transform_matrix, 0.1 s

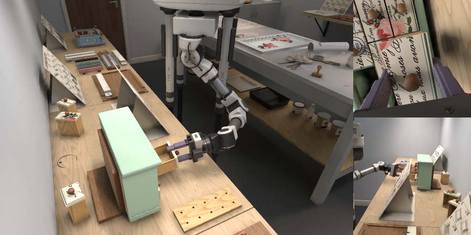R 735 22 87, 44 -88 -19, -11 15 -98, 57. Base. Camera 1406 208 718, -81 -20 -55, -24 97 0
matrix: -0.891 -0.107 0.441 0.735 -0.453 0.154 -0.878 0.022 0.027 -0.982 -0.185 0.087; gripper: 0.057
base: 0.000 0.000 0.000

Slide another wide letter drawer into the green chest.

matrix: -0.891 -0.102 0.442 0.740 -0.453 0.150 -0.879 0.017 0.023 -0.983 -0.180 0.087; gripper: 0.047
